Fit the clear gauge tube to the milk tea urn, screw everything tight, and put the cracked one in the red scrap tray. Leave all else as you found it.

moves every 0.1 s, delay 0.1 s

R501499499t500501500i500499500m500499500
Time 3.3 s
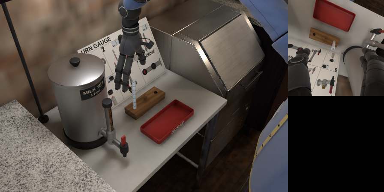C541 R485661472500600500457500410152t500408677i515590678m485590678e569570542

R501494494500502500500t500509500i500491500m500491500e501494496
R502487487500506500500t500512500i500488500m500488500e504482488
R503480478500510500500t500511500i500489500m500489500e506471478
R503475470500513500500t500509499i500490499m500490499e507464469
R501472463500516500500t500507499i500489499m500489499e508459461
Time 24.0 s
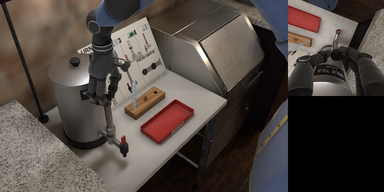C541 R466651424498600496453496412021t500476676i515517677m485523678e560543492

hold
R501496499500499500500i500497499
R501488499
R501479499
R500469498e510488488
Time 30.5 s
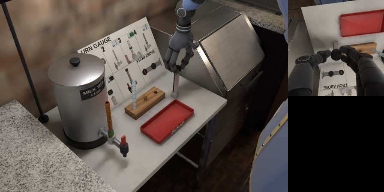C541 R534677504497600498420496440027t500473676i515520678m485526678e624563567

R494473490t500493501m500507500
R485475478500498500500e487484484
R474479467500498500500e473482478
R467484461500497500500e463484475
R466488460e462488476
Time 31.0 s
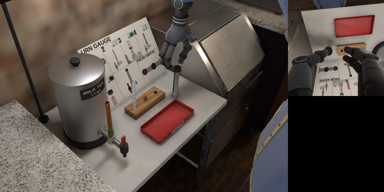C541 R527665495496600498422496438046t500465677i515533678m485533678e618556559

R466489460499498501500e462490476
R465487459499497501500e463491474
R464486458499497501500e463491471
R463486457499497501500e463493470
R464486457e464494469
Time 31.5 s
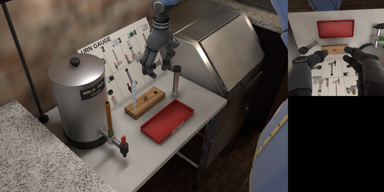C541 R508659474497600497425495434046t500465677i515534678m485533678e597548542

R466487458500498501500e467495468
R467486458500497501500e468496467
R466486458499497501500e469496466
R465487458499497502500e470497465
R465488458e470499463
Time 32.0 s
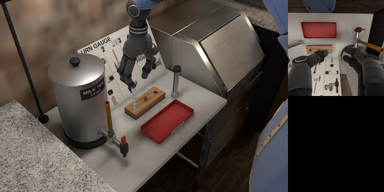C541 R489652451497600496428495431046t500465677i515534678m485533678e578544522

R466489458500498501500e471500461
R466492459499497501500e472502462
R471508466
R478526475500498501500
R488544487
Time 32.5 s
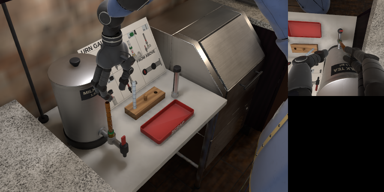C541 R471649430496600495431494428046t500465677i515534678m485533678e563544501

R498552494e478527510
R502548498e482524511
R502538497e485521508
R501529497e488517506
R500520498e491513504
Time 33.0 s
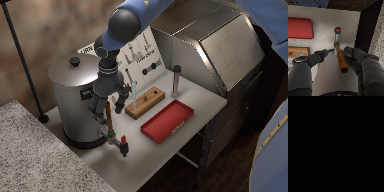C541 R467673426496600495432494427046t500465677i515534678m485533678e551556502

R500509498e495507504
hold
R501499499
hold
Rt500505500i500497501m500495500
